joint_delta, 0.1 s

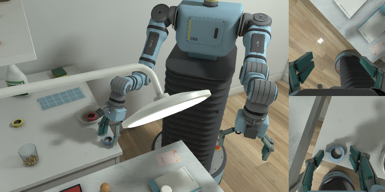R joints 37 5 79 -4 -98 -156, 534 -285 779, 30 -16 -94, -47 -88 0, 72. L joints 70 0 45 0 -115 0, 553 212 901, 0 0 -100, 0 -100 0, 120. Torso joints 263. Camera 1160 95 1507, -76 -27 -59, -33 94 0

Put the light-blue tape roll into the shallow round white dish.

R498500498500505501500 L500500499500500500500
